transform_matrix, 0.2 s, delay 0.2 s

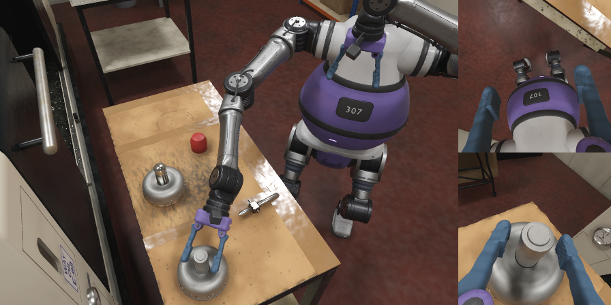R 850 -291 90, 87 0 -50, 0 -100 0, 63. L 373 -50 373, 0 0 -100, 0 -100 0, 100. Camera 1155 -99 870, -63 -24 -74, -35 94 -1
right matrix: 0.500 0.001 0.866 0.850 0.005 -1.000 -0.001 -0.291 0.866 0.005 -0.500 0.090; gripper: 0.063
left matrix: 1.000 0.001 0.000 0.373 0.001 -1.000 0.000 -0.050 0.000 0.000 -1.000 0.373; gripper: 0.100

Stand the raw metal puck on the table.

right matrix: 0.500 0.000 0.866 0.850 0.004 -1.000 -0.002 -0.291 0.866 0.005 -0.500 0.090; gripper: 0.000
